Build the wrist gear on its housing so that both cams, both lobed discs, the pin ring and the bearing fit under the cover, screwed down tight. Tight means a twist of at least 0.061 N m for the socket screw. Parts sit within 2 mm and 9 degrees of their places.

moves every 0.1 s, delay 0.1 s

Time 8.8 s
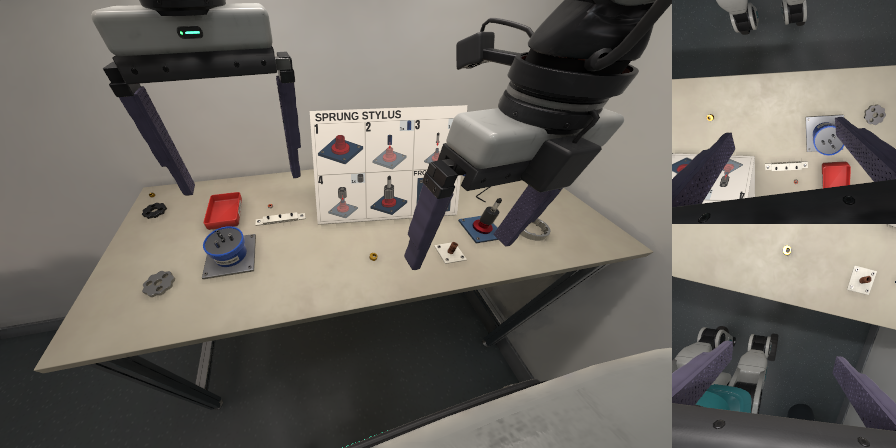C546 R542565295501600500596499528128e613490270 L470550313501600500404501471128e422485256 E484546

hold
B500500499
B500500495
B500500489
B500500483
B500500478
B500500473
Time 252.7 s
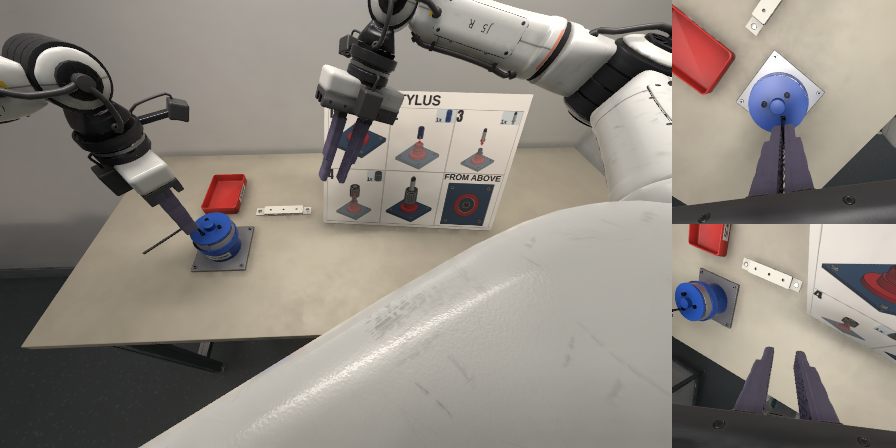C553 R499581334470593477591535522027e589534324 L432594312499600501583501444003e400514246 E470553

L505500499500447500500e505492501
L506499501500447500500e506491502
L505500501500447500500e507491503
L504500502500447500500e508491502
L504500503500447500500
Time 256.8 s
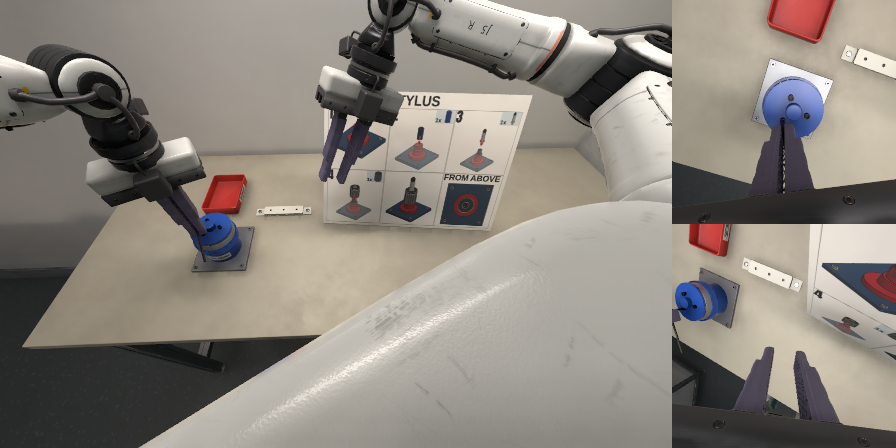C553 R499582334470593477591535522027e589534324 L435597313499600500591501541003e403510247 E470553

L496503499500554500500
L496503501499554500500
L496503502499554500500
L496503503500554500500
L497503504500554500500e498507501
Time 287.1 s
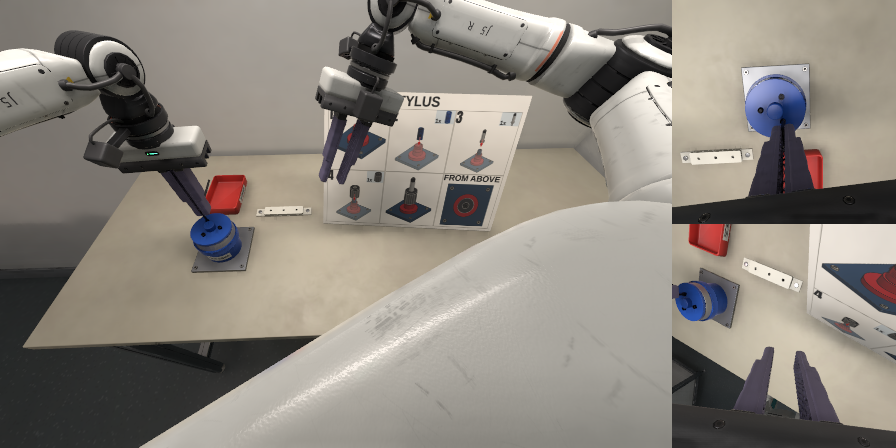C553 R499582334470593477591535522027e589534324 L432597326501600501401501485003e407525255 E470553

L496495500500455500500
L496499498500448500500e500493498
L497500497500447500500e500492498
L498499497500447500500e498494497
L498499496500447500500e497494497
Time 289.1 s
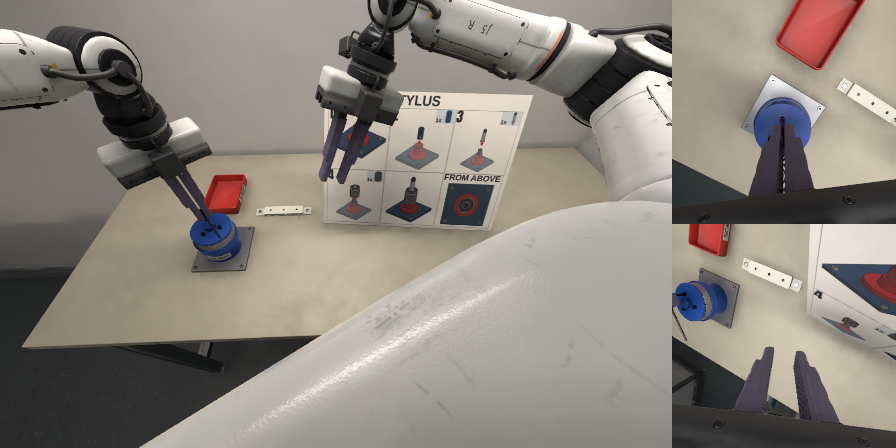C553 R499582334470593477591535522027e589534324 L435595322499600499567501574003e411510253 E470553

L501500504500446500500
L501500504500447500500
L500499504500447500500
L498499503500447500500
L498500503500451500500
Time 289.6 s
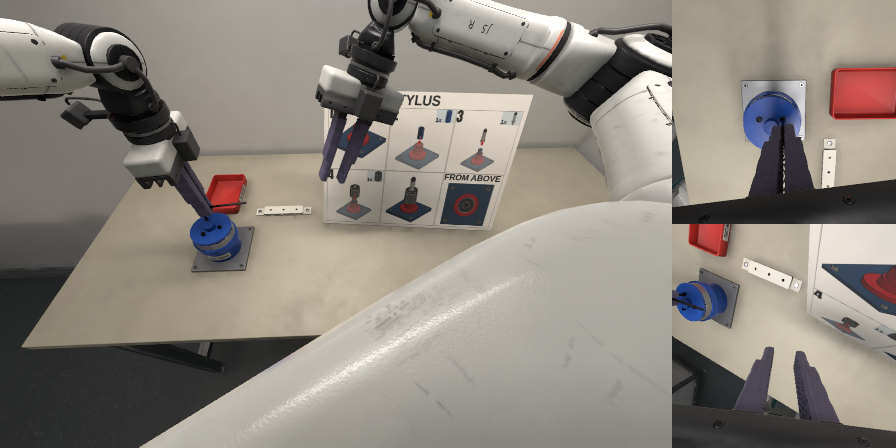C553 R499582334470593477591535522027e589534324 L435595324501600499472501596003e416506254 E470553

L499500502500469500500
hold
hold
L499500500500500500500
hold
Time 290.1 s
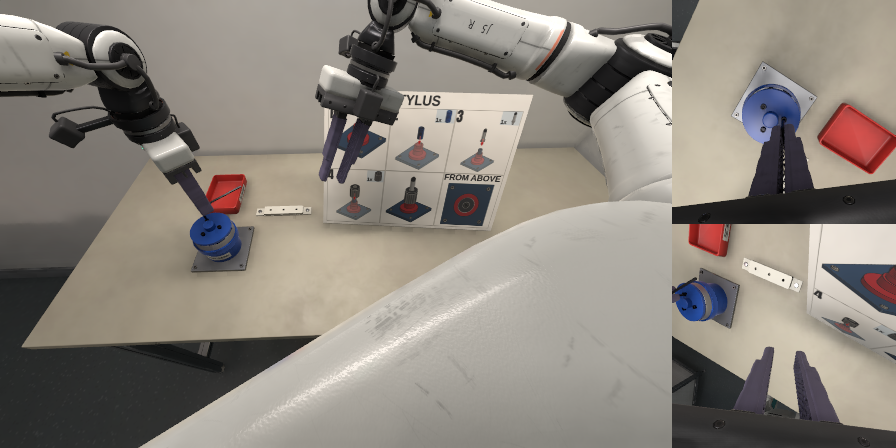C553 R499582334470593477591535522027e589534324 L435595325501600499431501572003e418505255 E470553

L500502500
L500504500
L501504500
hold
L500502500
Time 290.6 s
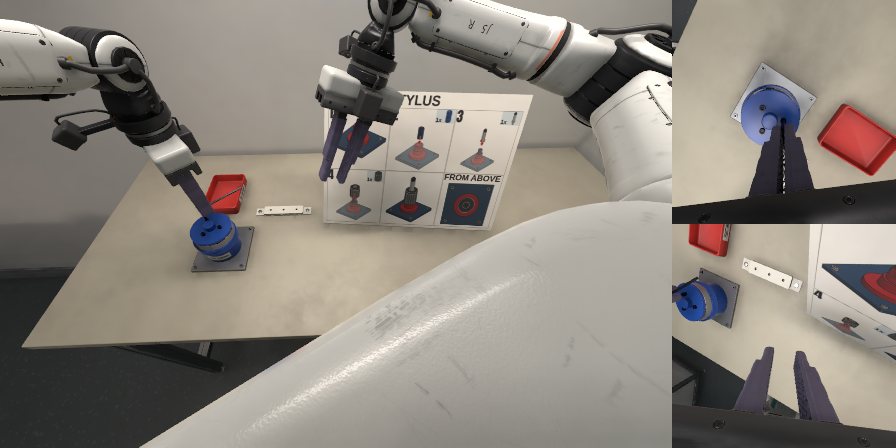C553 R499582334470593477591535522027e589534324 L435596325501600500431501572003e418505255 E470553

L500502501
L499502500
L498500499
hold
L499500498
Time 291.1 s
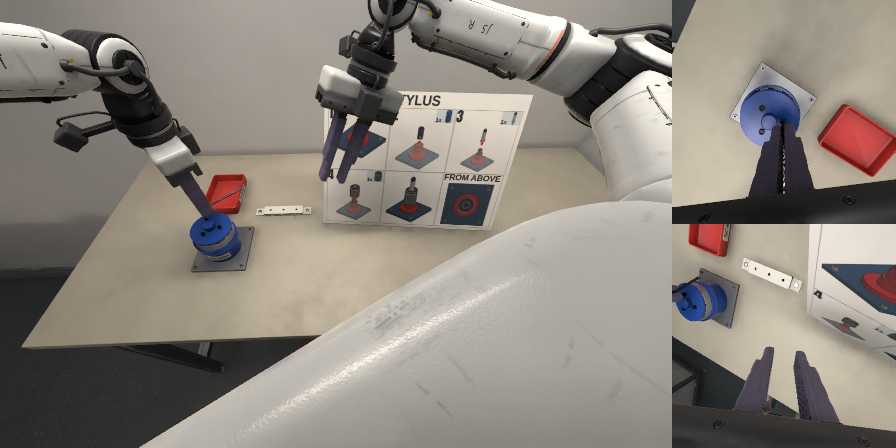C554 R499582334470593477591535522027e589534324 L434596325501600500431501572003e418506255 E470553

L500500498500501501500
L501500498499502501500
L501501499499503501500
L501502499499508500500
L501502498499525500500
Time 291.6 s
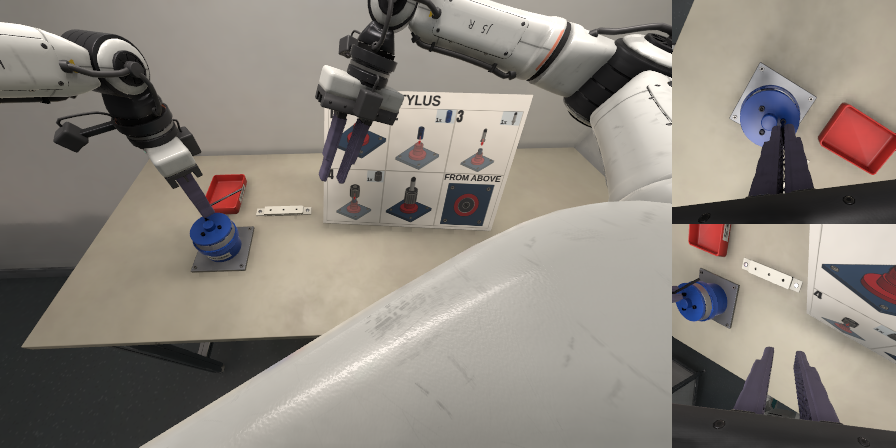C554 R499582334470593477591535522027e589534324 L435596325500600500433500574003e418505255 E470553

L501503497499543500500
L500503496500552500500e492505498
L500503495500554499500e491504496
L500503495499554500500
L499503494499554500500
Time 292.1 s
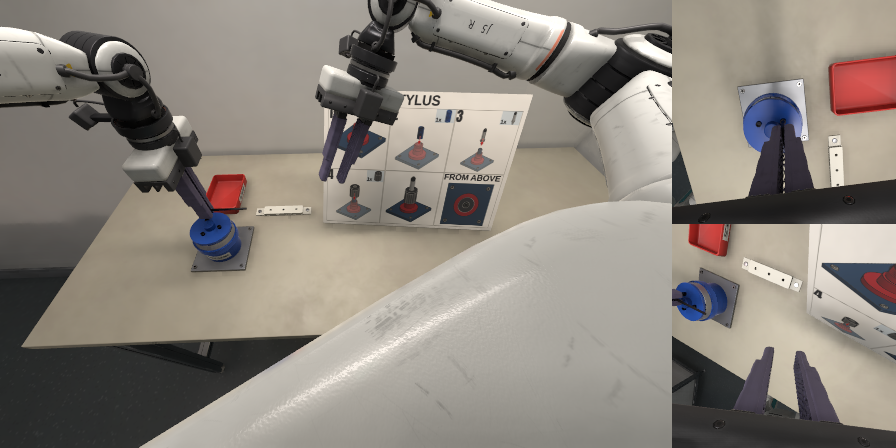C553 R499581334470593477591535522027e589534324 L435596323500600500503500600003e414507254 E470553

L498502495499554500500
L498502496499554499500
L497503497499554499500
L496503498499554500500
L495503499500553500500
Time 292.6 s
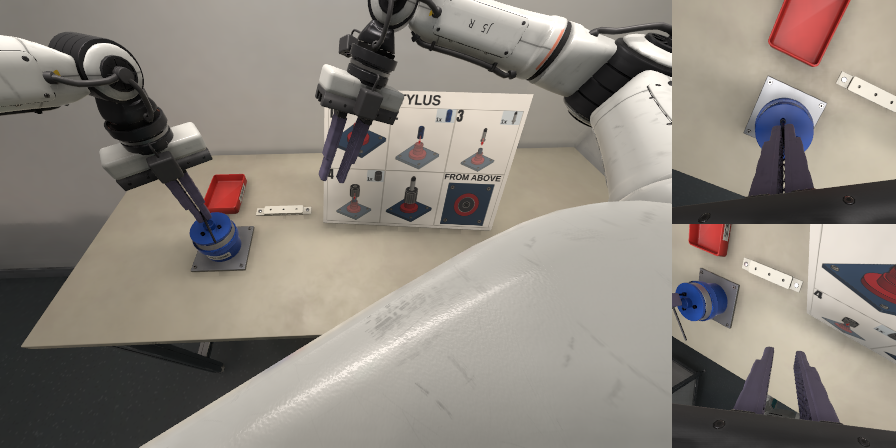C553 R499581334470593477591535522027e589534324 L434596321499600500587501550003e409511252 E470553

L494503500500553500500
L494503501499554500500e496507500
L495503502499554500500e498506501
L496503502500554500500
L496503503500554500500
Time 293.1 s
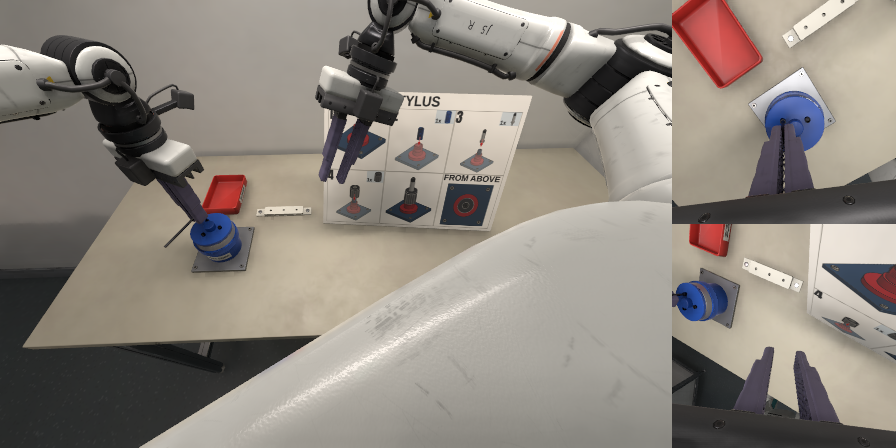C553 R499582334470593477591535522027e589534324 L432597321499600500588501453003e406516252 E470553

L497503504500554500500
L497503504500554501500
L498503504500554501500
L499503504500553500500
L500503504499553500500
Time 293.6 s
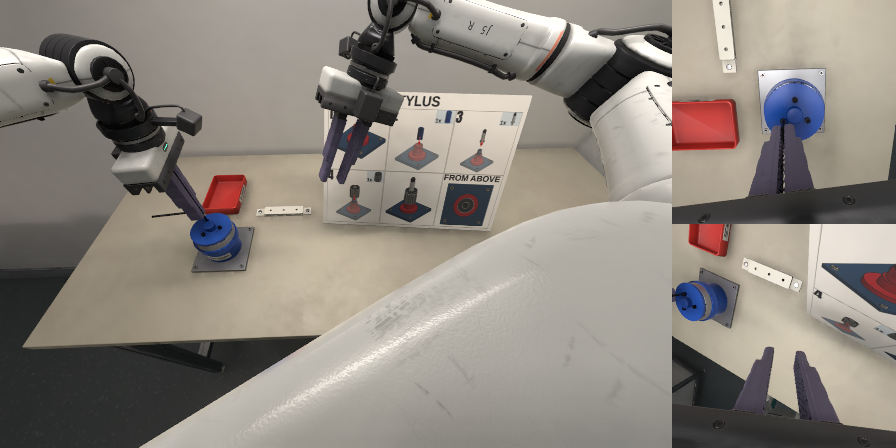C553 R499582334470593477591535522027e589534324 L430597323500600501506501400003e406520252 E470553

L501503504500554501500
L502503503500554501500e504503503
L502503503500554500500e504503504
L503504502499554500500
L503504501500550500500
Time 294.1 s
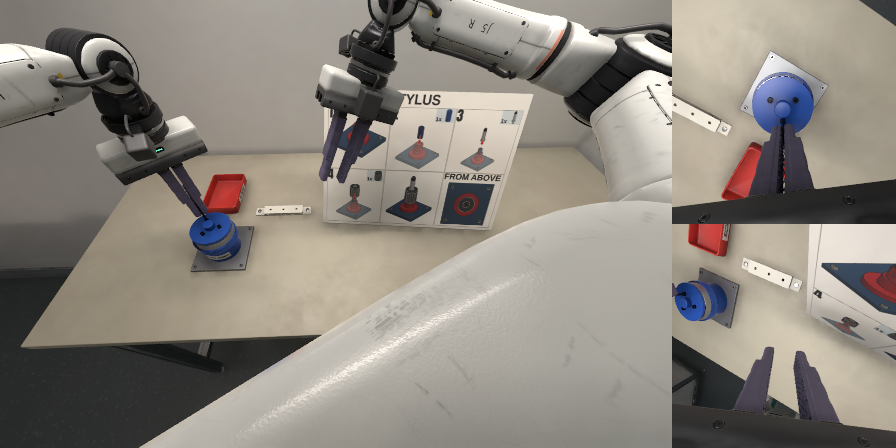C553 R499581334470593477591535522027e589534324 L431596325501600501419501442003e407522254 E470553

L502504500500531501500
L500504499500511501500
hold
hold
L499500499499498500500
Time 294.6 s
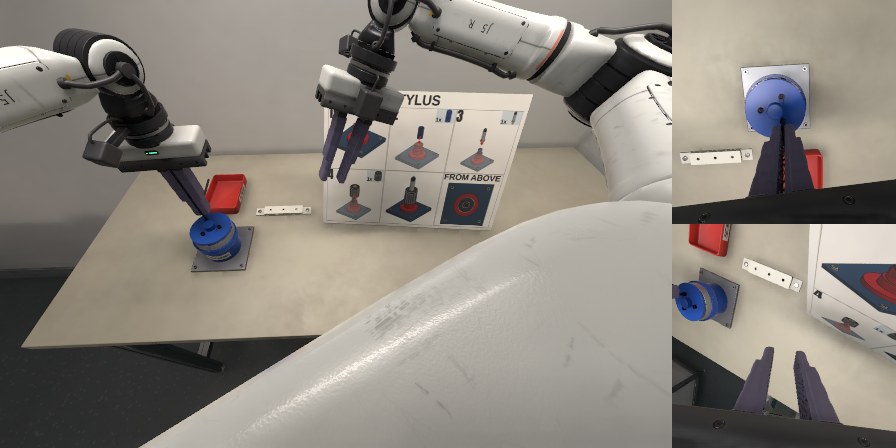C553 R499581334470593477591535522027e589534324 L432596326500600501401501486003e407524255 E470553

L499497499499492500500
L497495498500474500500
L496495498500456500500
L496498498500448500500
L496499498500447500500
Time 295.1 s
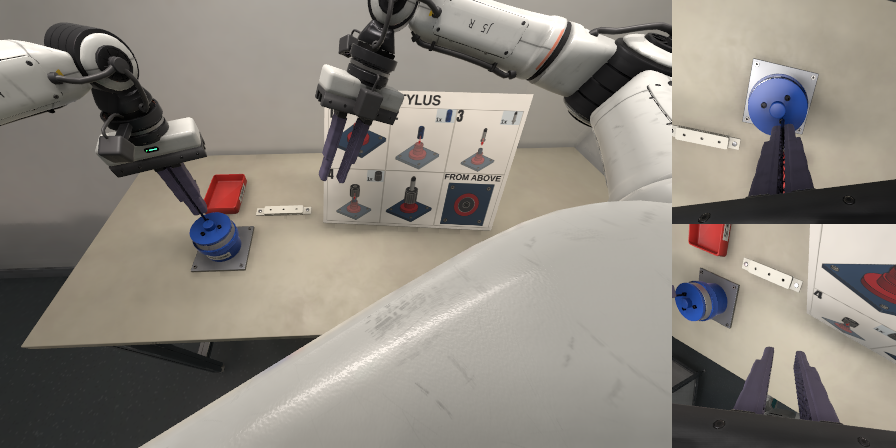C553 R499581334470593477591535522027e589534324 L431595325500600501413501450003e407522254 E470553

L497500497500447500500e498492497
L498501496500447500500e498492497
L499501496501447500500e498493496
L500500496501446500500e498494496
L500499496500446500500e499494497
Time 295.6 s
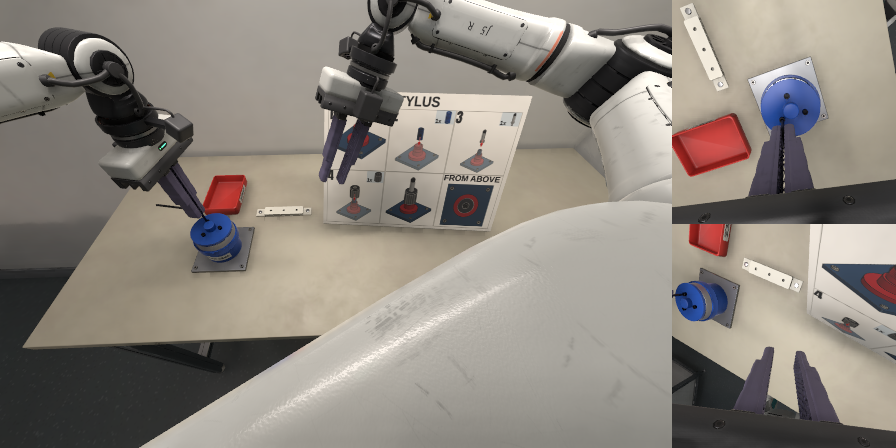C553 R499582334470593477591535522027e589534324 L430595323499600501496501400003e406519253 E470553

L501499497500447499500e500492498
L503500497500447500500
L504499497500447500500
L505499498501447500500
L505500498500447500500
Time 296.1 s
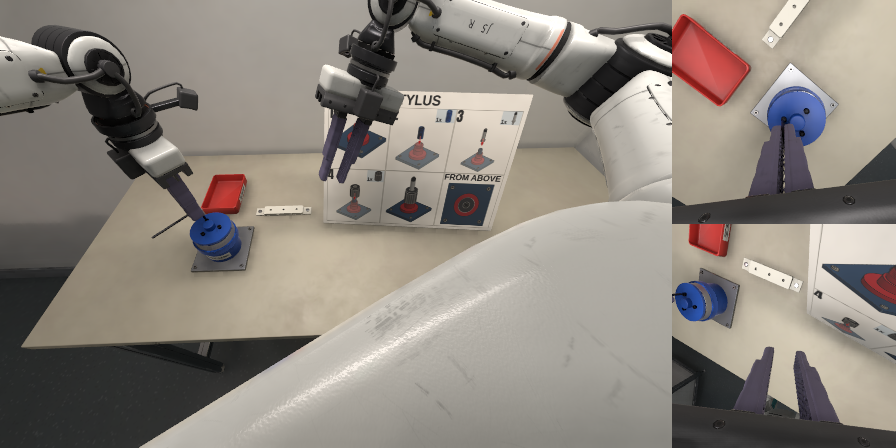C553 R499581334470593477591535522027e589534324 L431595321499600500583501445003e407515251 E470553

L505501499500447500500
L505501500500446500500
L504500501500446500500
L503500501500447500500e508490502
L503499502500447500500
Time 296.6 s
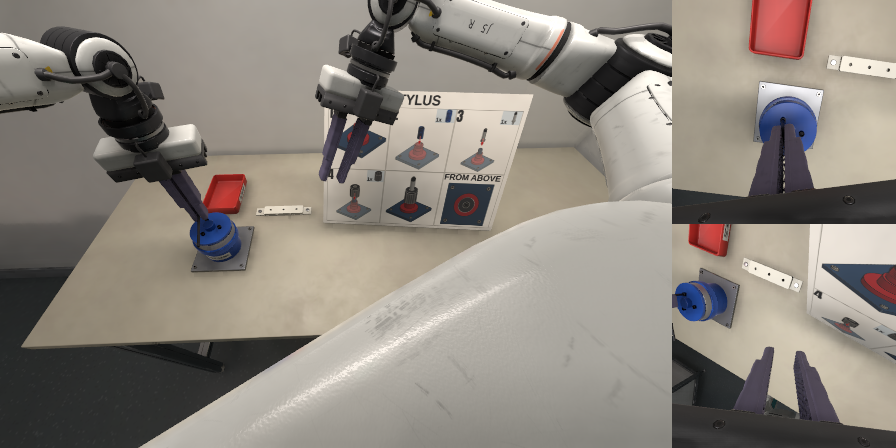C553 R499581334470593477591535522027e589534324 L434595321499600499591501542003e409512252 E470553

L503499503500447500500
L502500504500447500500
L501500504500447500500
L501500504500447500500
L500500505500447501500
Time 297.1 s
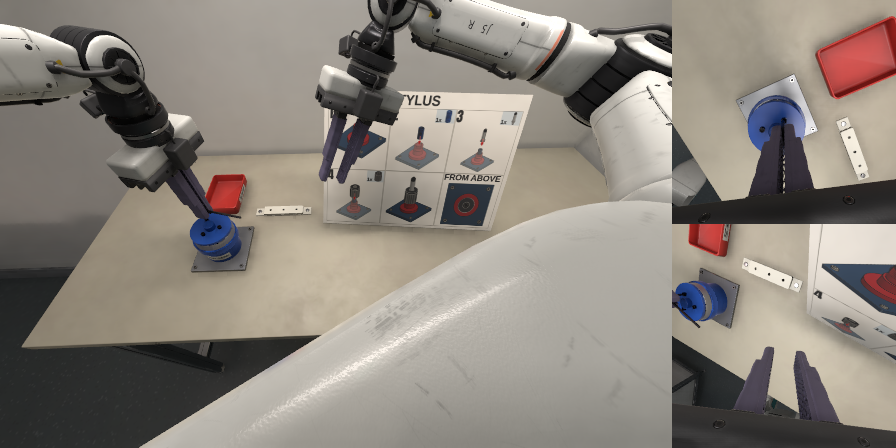C553 R499582334470593477591535522027e589534324 L435595323500600499522501598003e413508253 E470553

L498500505500447501500e506499503
L498500504500450500500
L498500502500469499500
L500500501500490500500
hold
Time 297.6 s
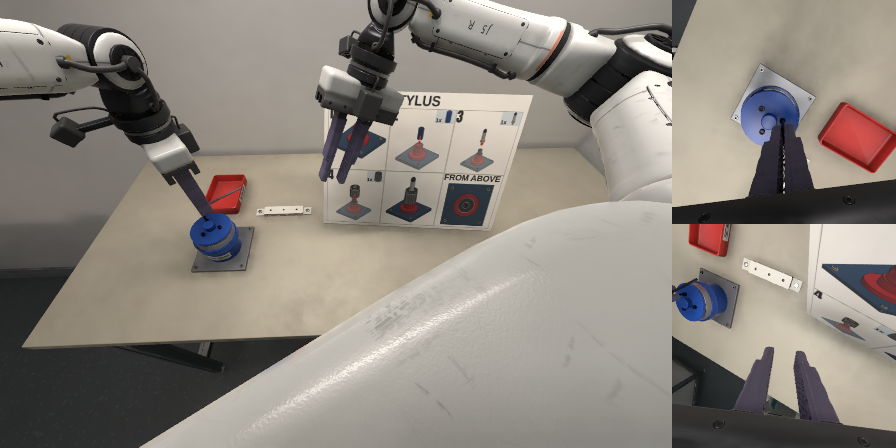C553 R499582334470593477591535522027e589534324 L434595325501600499432501573003e417507255 E470553

hold
L500502500
L500504500
hold
L499502501
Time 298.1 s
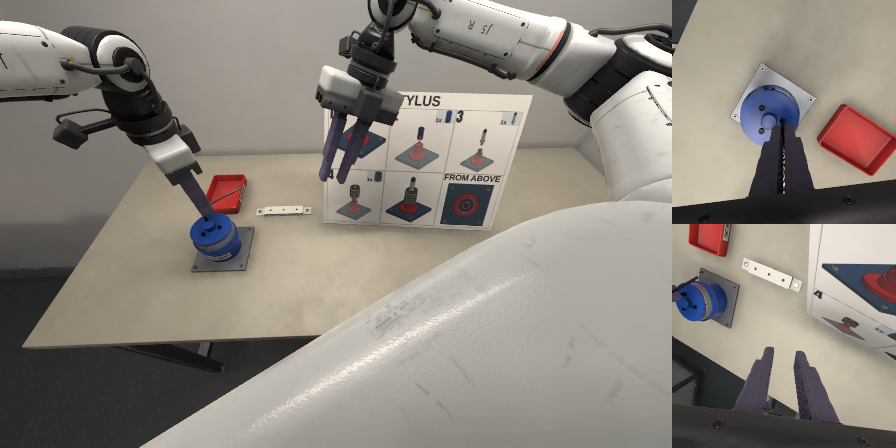C553 R499582334470593477591535522027e589534324 L434596325500600499431501572003e417507255 E470553

L499502500
L499501499
L500500499
L501500499
L501500500500500500500
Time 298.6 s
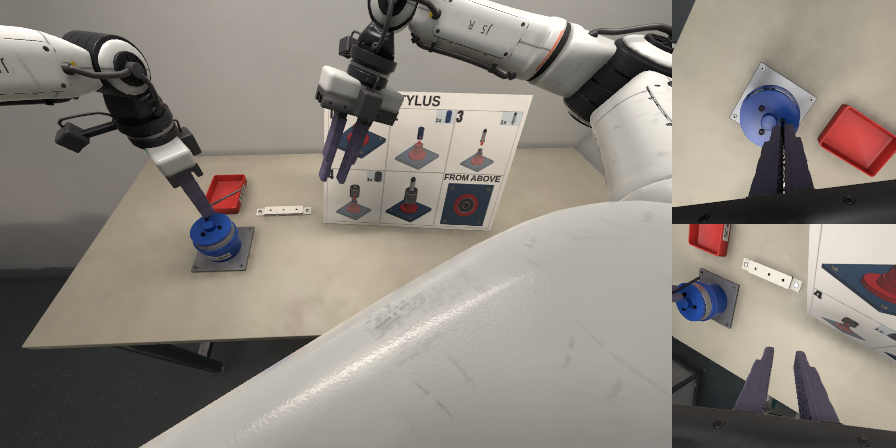C553 R499582334470593477591535522027e589534324 L434597325500600499431501572003e417507255 E470553

L502501500
L501501501
L500501501500502500500
L499501500500504500500
L499502499500508499500
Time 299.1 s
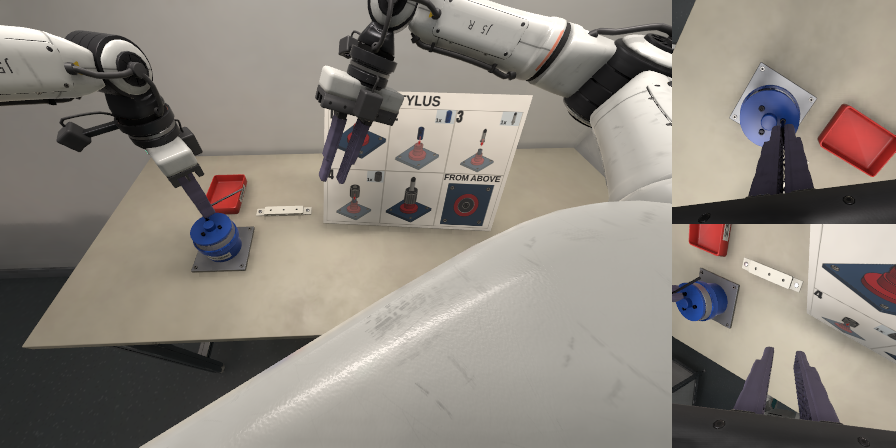C553 R499582334470593477591535522027e589534324 L435597325500600499432501573003e417507256 E470553

L500502497500525499500
L502502496500543500500
L501502495500552500500
L501503495500554500500
L500503495500554500500
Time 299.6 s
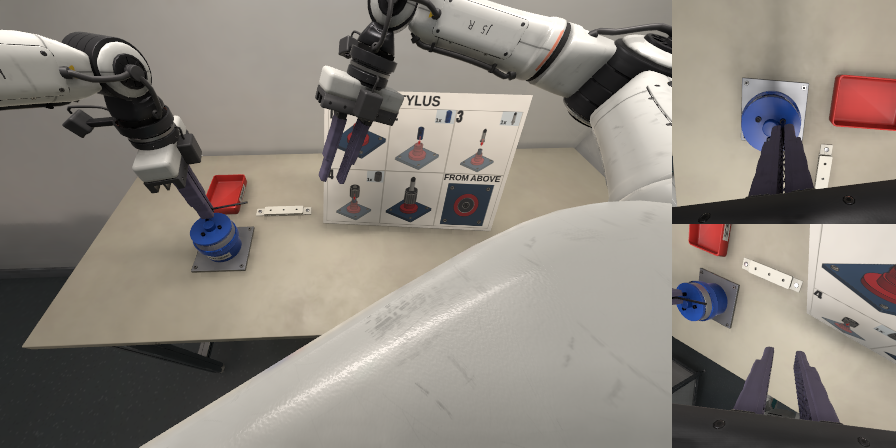C553 R499582334470593477591535522027e589534324 L435597324500600499483500598003e414509254 E470553

L498503496499553500500
L497503496499553500500
L496503496499554500500
L495503497500554500500
L494503497499554500500
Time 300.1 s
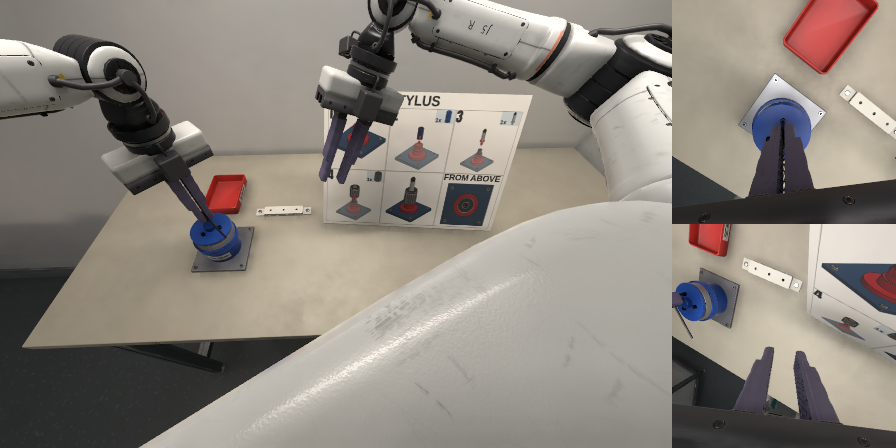C553 R499582334470593477591535522027e589534324 L435597322499600500574501567003e409513253 E470553

L494503498499554500500e495506498
L495503498499553500500
L495503500500553500500
L495503501499554500500
L495503502499554501500
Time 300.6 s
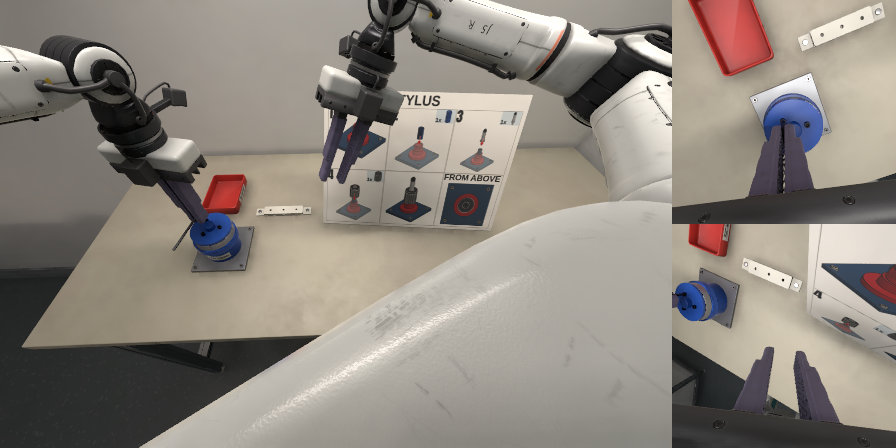C553 R499582334470593477591535522027e589534324 L432597321499600501596501472003e406516251 E470553

L496503503500554501500
L496503504500554500500
L497503504499554500500
L498503505500554501500e503504503
L499503505500553501500
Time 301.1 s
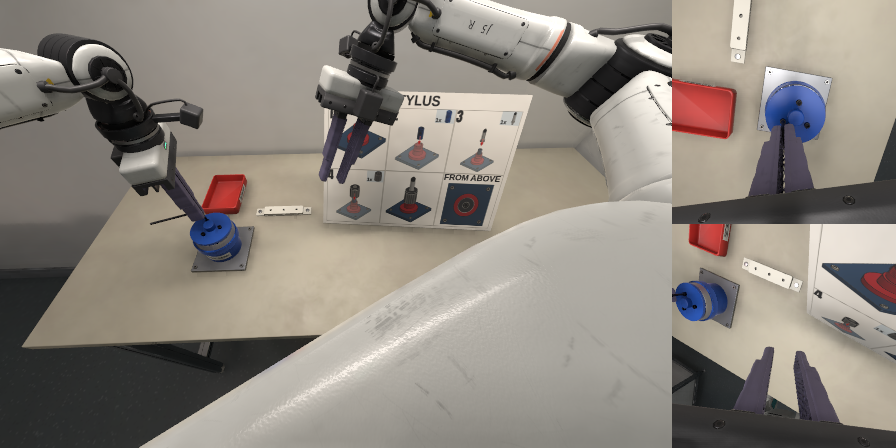C553 R499582334470593477591535522027e589534324 L430597322500600501526501403003e405521252 E470553

L500503505500553500500
L502503505500554500500
L503503504500554500500
L504503504500554500500
L504503503500554500500
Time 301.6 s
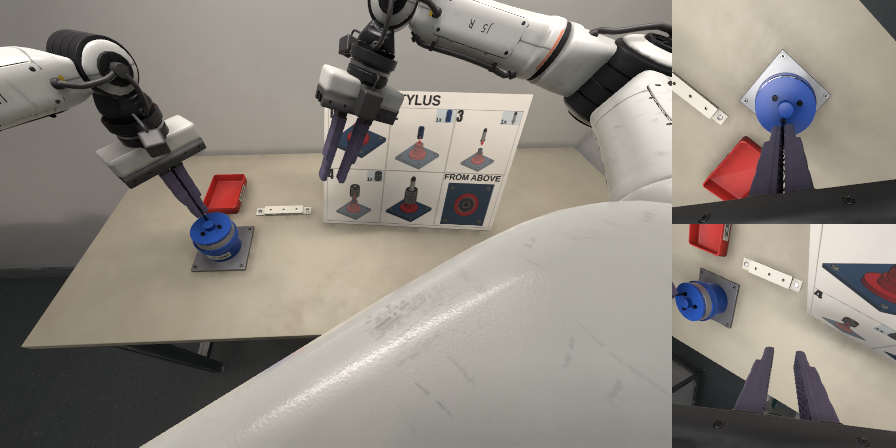C553 R499581334470593477591535522027e589534324 L431597325500600501432501427003e407523254 E470553

L503503502501550500500
L502503501501531500500
L500503501500511500500
hold
hold
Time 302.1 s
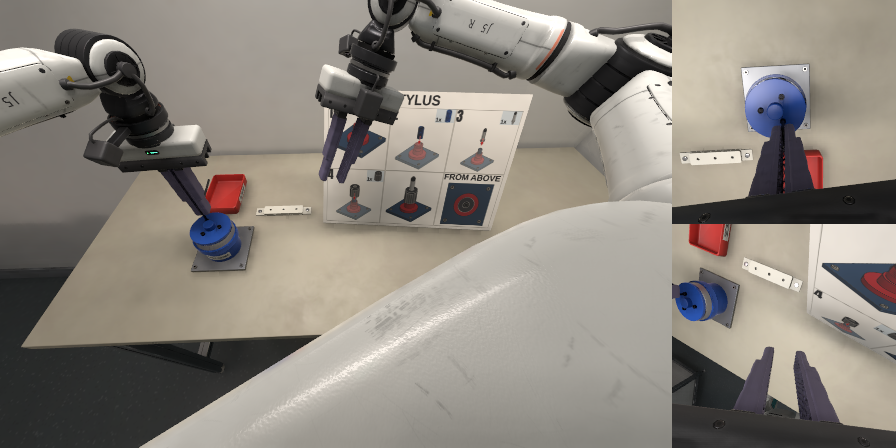C553 R499581334470593477591535522027e589534324 L432597326501600500401501486003e408525255 E470553

L499500500501497500500
L498497500501491500500
L497495499500474500500e499492498
L496495498500456500500
L496498498500448500500
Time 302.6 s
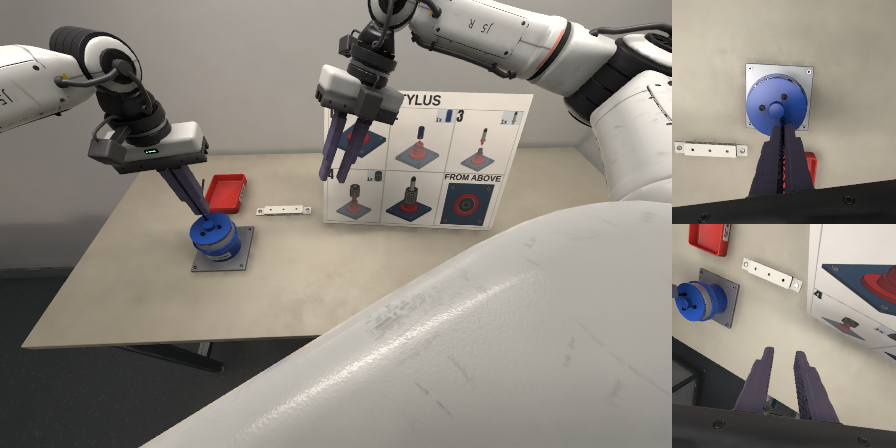C554 R499582334470593477591535522027e589534324 L432596325501600500405501467003e407524254 E470553

L497501497500447500500
L497500497500447500500
L498500496500447500500
L499500496500447500500e498492496
L500500496500447500500
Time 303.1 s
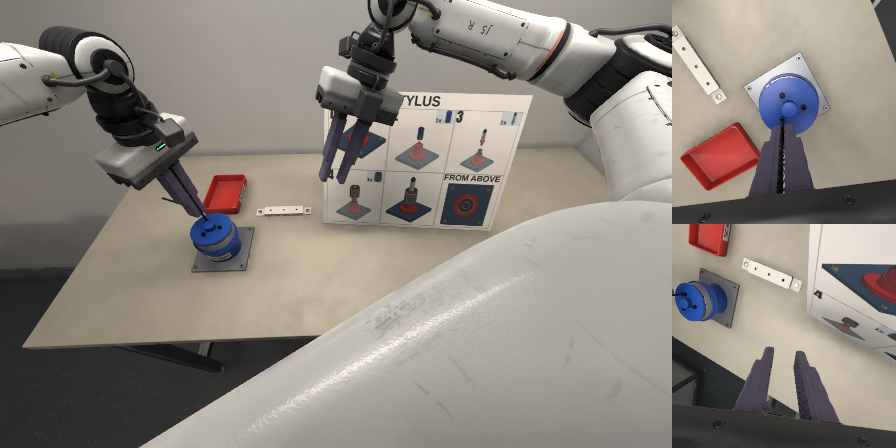C553 R499582334470593477591535522027e589534324 L430596323500600501477501403003e406522253 E470553

L500499496501447500500
L502499495501447500500
L503500496500446499500
L504501497500446499500
L504500498500447500500e504491500
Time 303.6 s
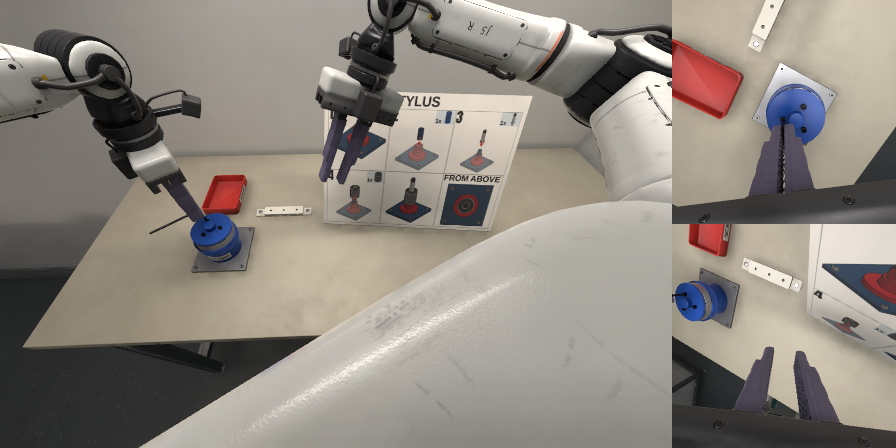C553 R499582334470593477591535522027e589534324 L431596321499600501570501429003e405518251 E470553

L504500498500447500500e505490500
L505500499500447500500e505492501
L505500500500447500500e506493502
L505500502500447500500e507493503
L504500502500446500500
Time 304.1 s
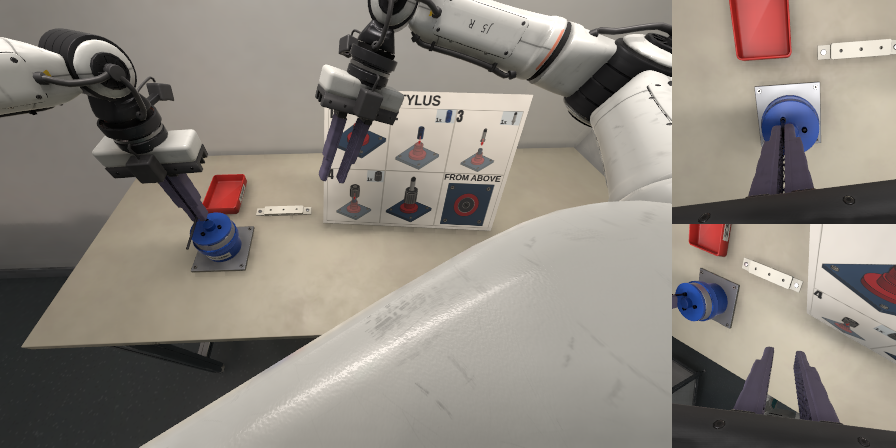C553 R499581334470593477591535522027e589534324 L434595321499600500597501522003e408513252 E470553

L504500503500447500500
L503500503500447500500
L502499504500447500500
L501499505500447500500
L500500505500447500500
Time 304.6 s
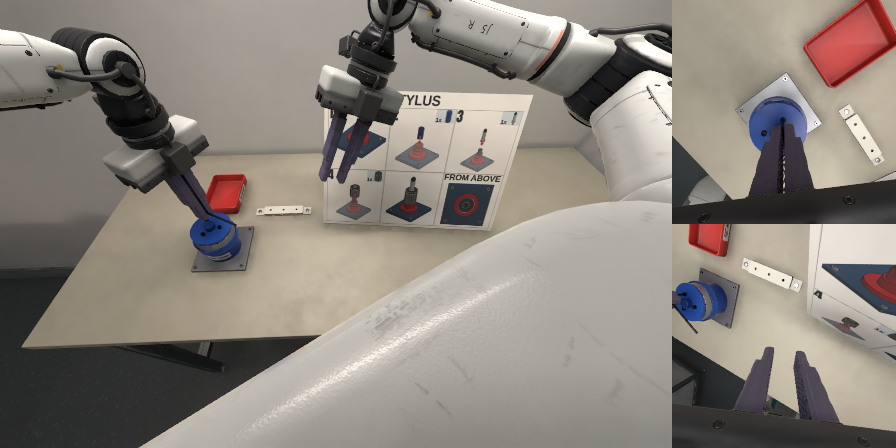C553 R499582334470593477591535522027e589534324 L435595322500600499541501591003e412510253 E470553

L500500505500447500500
L499500504500447500500e511491503
L498500503500450500500e510491502
L499500502500469500500e505496501
hold
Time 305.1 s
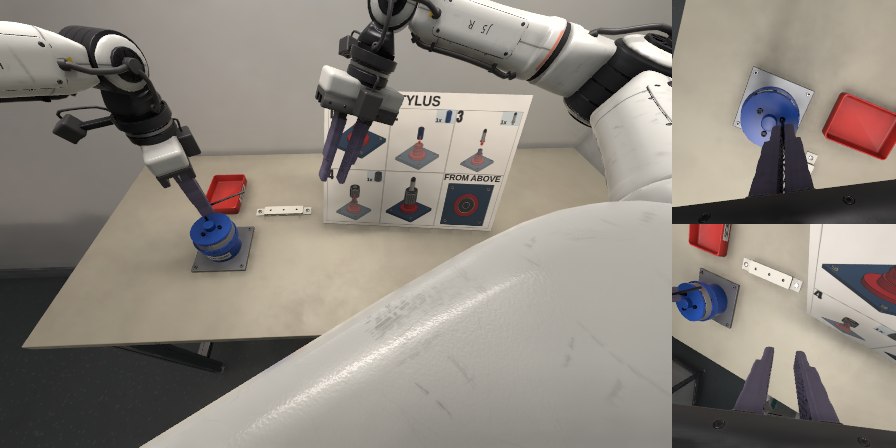C553 R499582334470593477591535522027e589534324 L435595325501600499438501578003e417507255 E470553

L500501500500499500500
hold
hold
L499501499
L499503499
L499503499
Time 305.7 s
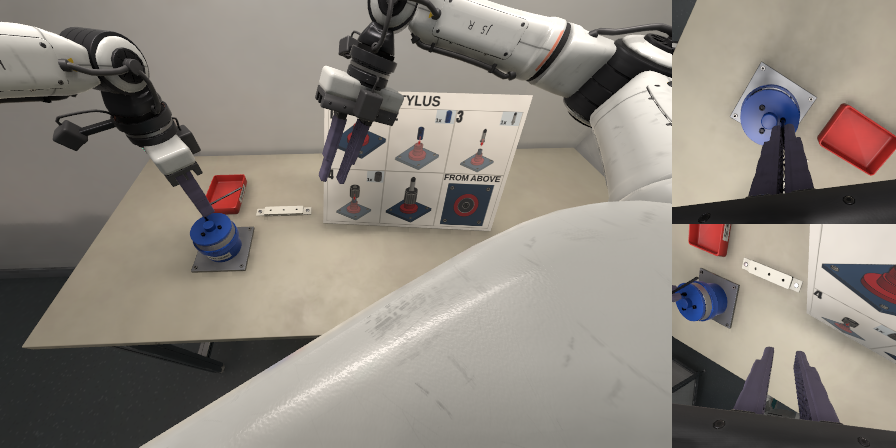C553 R499582334470593477591535522027e589534324 L434596325501600499431501572003e417507255 E470553

L500503499
hold
L501500500
L501500501
L500500502
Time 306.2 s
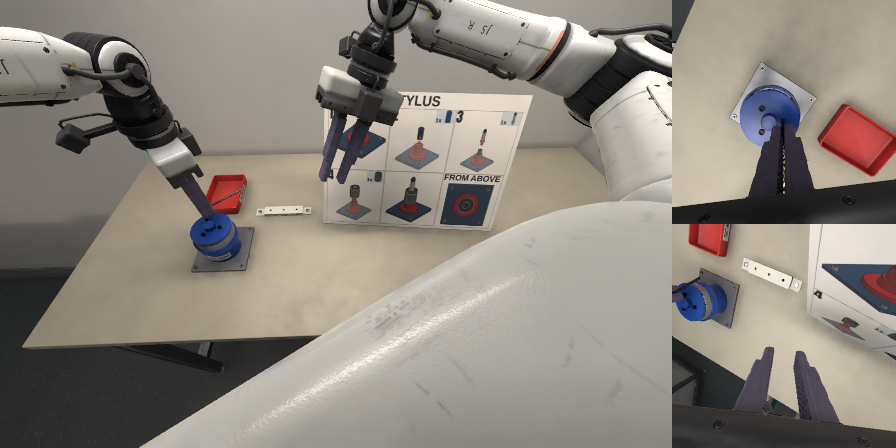C553 R499582334470593477591535522027e589534324 L435597325501600500431501572003e417507255 E470553

L499500501
hold
L499500500
L499501499500502500500
L500501499500503501500
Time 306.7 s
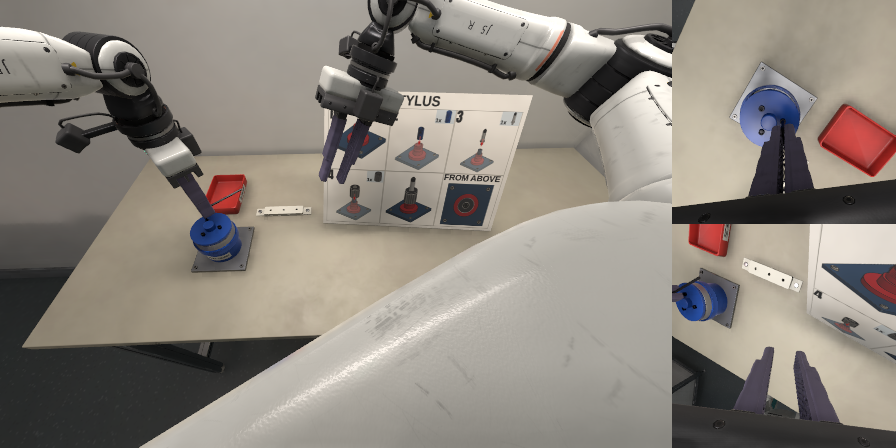C553 R499582334470593477591535522027e589534324 L434597325501600499431501573003e417508255 E470553

L501502498500508501500
L501502497500527500500
L502503496499547500500
L501503495499556500500
L500503495499558500500
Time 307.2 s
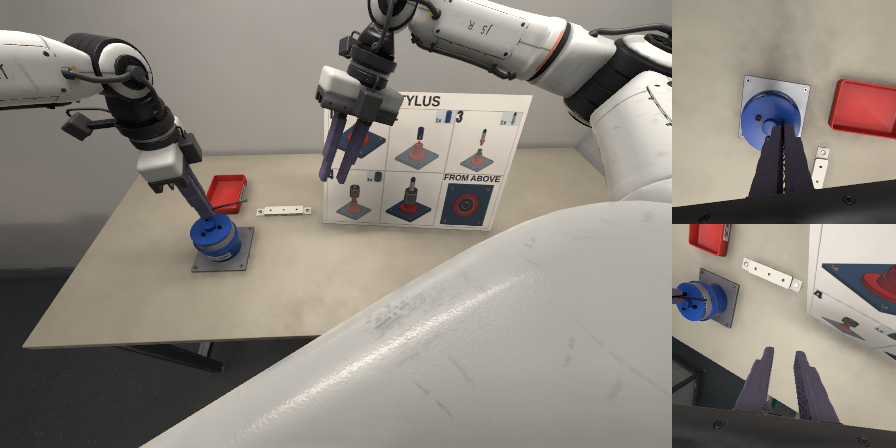C553 R499582334470593477591535522027e589534324 L435597324499600499476500597003e415508255 E470553

L499503494499558499500
L498503494499558499500
L497504494500558500500
L496504495499558500500
L496504496499558500500
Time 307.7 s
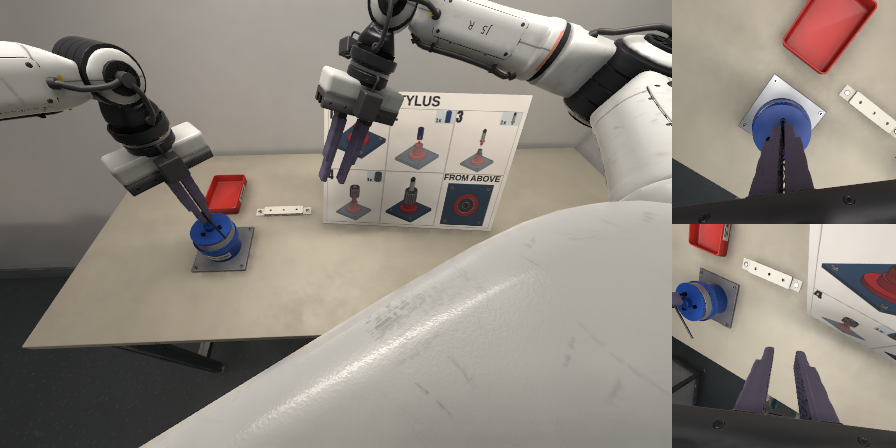C553 R499582334470593477591535522027e589534324 L435597321499600501575500566003e409512252 E470553

L496504498499558500500e496507499
L496504499499558500500
L495503501499558500500
L495503502499558500500
L495503502499558500500
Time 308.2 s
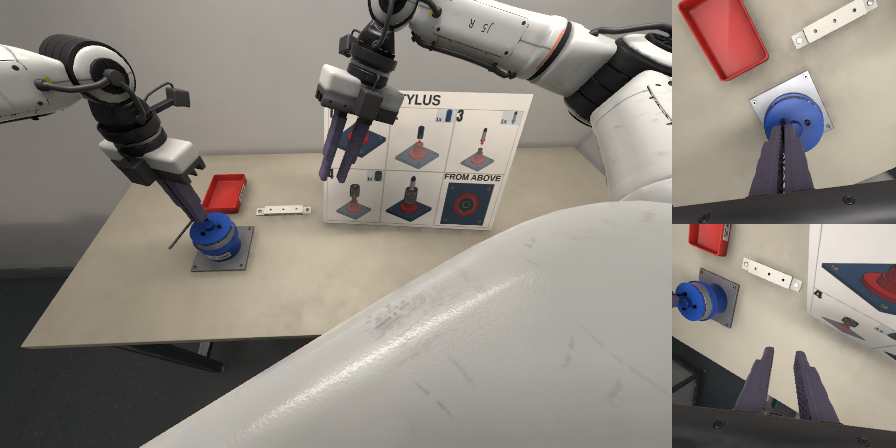C553 R499581334470593477591535522027e589534324 L432597321499600501593501463003e406516251 E470553

L496503503500558500500
L496502504500558500500
L497502504500558501500
L498502505500558501500e503504503
L499502505500558501500e504504504
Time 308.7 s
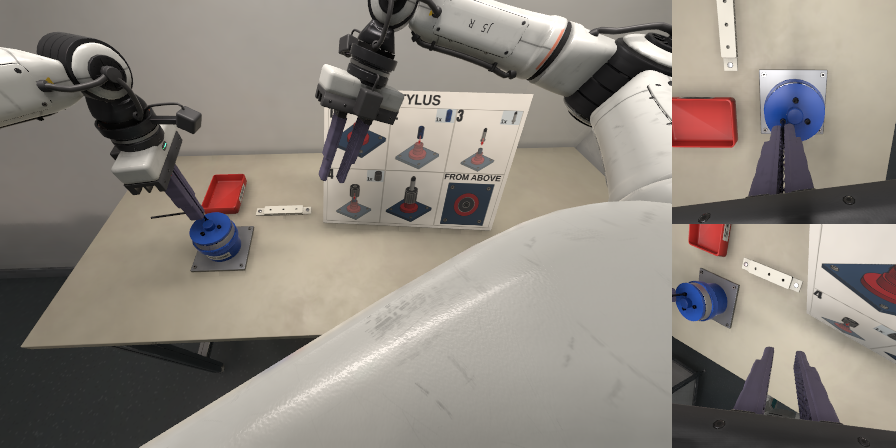C553 R499581334470593477591535522027e589534324 L430597323500600501509501400003e405521252 E470553

L500503504500558501500e503505504
L501503504500558501500
L502503503499554500500
L501503502499533500500
L500503500500512500500
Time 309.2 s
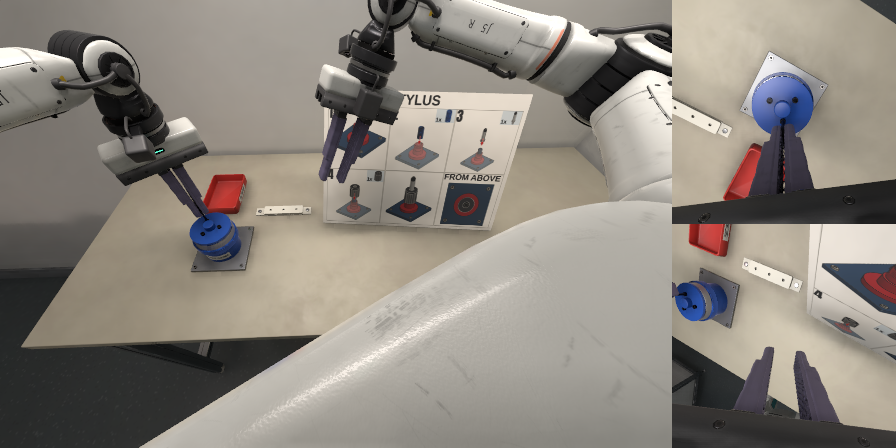C553 R499581334470593477591535522027e589534324 L431597325501600500420501440003e407523254 E470553

hold
hold
L500503500500513501507
L501503500500527501500
L501503500499532500500
